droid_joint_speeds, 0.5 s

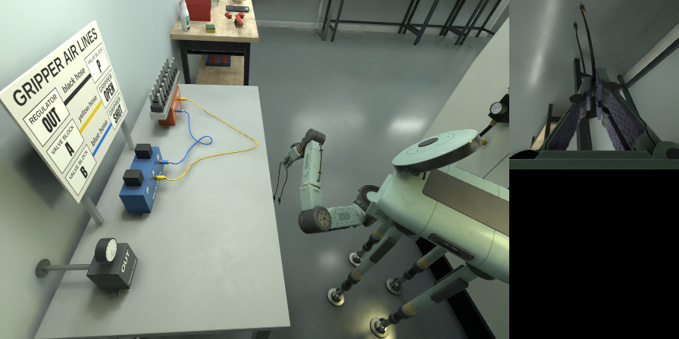R joints -71 110 56 121 -103 -94 -38, 654 27 651, 42 2 -91, 29 95 15, 4. Torso joints 194. Base. Camera 246 875 1536, 41 -57 -71, -78 -63 6

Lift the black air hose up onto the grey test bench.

[0.00, 0.00, 0.00, 0.00, 0.00, 0.00, 0.00, 1.00, 0.095, 0.000, 0.000, 0.000]
